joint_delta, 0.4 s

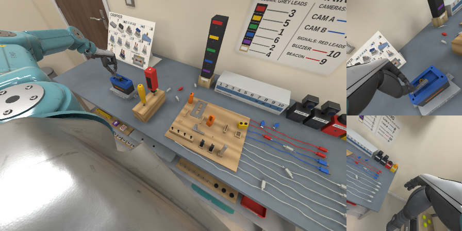R joints 106 93 -63 115 -88 91 -158, 369 -448 405, 0 0 -100, 100 0 0, 96, tips 15 -12 123, 21 106 124, 4 106 125. L joints 92 97 -109 56 131 -44 -44, 323 746 141, 1 -5 -100, -97 -22 0, 1, tips 16 -34 125, 17 -56 126, 7 -45 62. Torso joints 379. Base. Head 45 52. Camera 98 53 568, 43 43 -79, 71 -71 0

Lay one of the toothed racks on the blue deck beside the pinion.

R500501500500500500500500t500500500 L496501487508517520490499t503485495i502516494m500500500
